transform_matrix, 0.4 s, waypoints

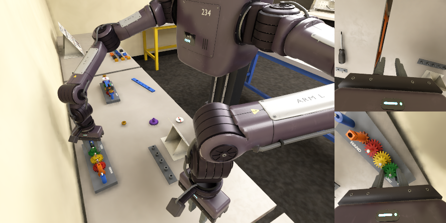R 543 -177 63, 0 0 -100, 75 -66 0, 35. L 430 344 211, 0 0 -100, 0 -100 0, 28. Base. Camera 630 475 699, -49 -63 -60, -79 61 0
right matrix: 0.662 0.749 -0.002 0.543 0.749 -0.662 -0.004 -0.177 -0.004 0.001 -1.000 0.063; gripper: 0.035
left matrix: 1.000 -0.003 0.003 0.430 -0.003 -1.000 -0.002 0.344 0.003 0.002 -1.000 0.211; gripper: 0.028
base: 0.000 0.000 0.000

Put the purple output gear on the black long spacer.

right matrix: 0.669 0.743 -0.001 0.538 0.743 -0.669 -0.004 -0.177 -0.004 0.002 -1.000 0.096
left matrix: 1.000 -0.003 0.003 0.430 -0.003 -1.000 -0.001 0.344 0.003 0.001 -1.000 0.211
